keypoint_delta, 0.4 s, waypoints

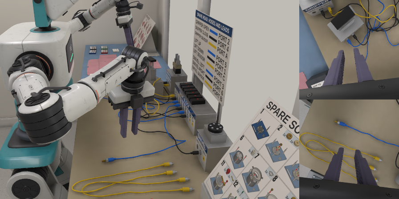R -62 494 794, -9 98 16, 88 0 48, 27. L -87 397 1419, 19 98 -2, -9 0 -100, 23. Base. Camera 1497, 0 43 90, 100 -1 0

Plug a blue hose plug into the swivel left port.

R484525525501501470474501501 L500500500 B500500500
